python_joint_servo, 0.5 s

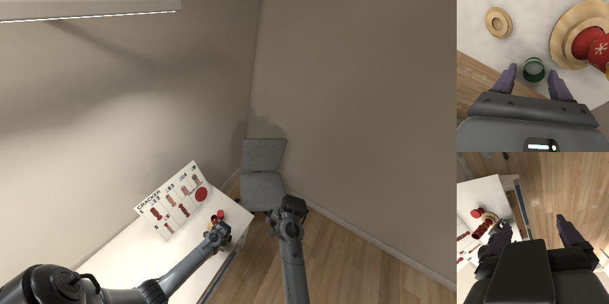R joints 31 -14 -29 71 15 -105 17, 541 21 320, 0 0 -100, 0 -100 0, 94. L joints 0 -2 -2 70 6 -70 -69, 398 224 35, 0 0 -100, 91 42 0, 65. Torso joints 771. Base. Camera 224 50 1027, 55 43 -71, 62 -78 0
right.servo_j([0.536, -0.240, -0.506, 1.243, 0.268, -1.830, 0.292])
right.gripper.move(0.094)
left.servo_j([-0.006, -0.035, -0.036, 1.229, 0.101, -1.226, -1.197])
left.gripper.move(0.065)
torso.move(0.771)
base.move(0.000, 0.000, 0.000)

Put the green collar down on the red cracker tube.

left.servo_j([0.014, -0.037, -0.031, 1.166, 0.093, -1.179, -1.191])
